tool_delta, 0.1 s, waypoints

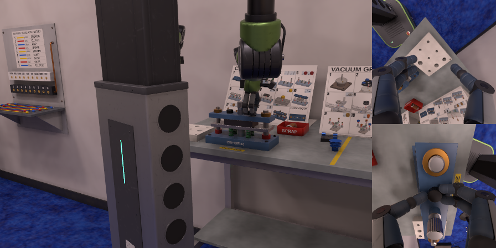R 238 271 1263, 0 100 0, -47 0 -88, 19, tips 0 -19 127, 12 17 129, -12 18 128. L -55 183 1450, 0 100 0, -15 0 99, 65, tips 0 42 145, 12 -40 146, -12 -41 146. Base. Camera 387, -1 23 97, 100 5 0

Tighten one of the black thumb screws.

R500500500500501557481t500509497i500494498m500492499 L500500501501500501501t500501500i500499500m500500500 B500500500
